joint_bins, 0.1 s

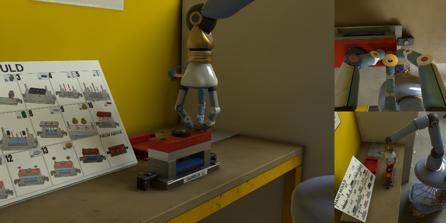R joints -18 15 1 107 0 59 137, 454 135 115, 0 1 -100, -48 -88 -1, 24, tips 0 -20 146, 17 10 146, -18 10 146. Torso joints 445. Base. Camera -137 834 295, 70 -70 -16, -71 -71 1

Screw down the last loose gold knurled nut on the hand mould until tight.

132 128 133 128 127 128 165 16 128 128 128 128 128 128 128 128 128 128 128 128 128
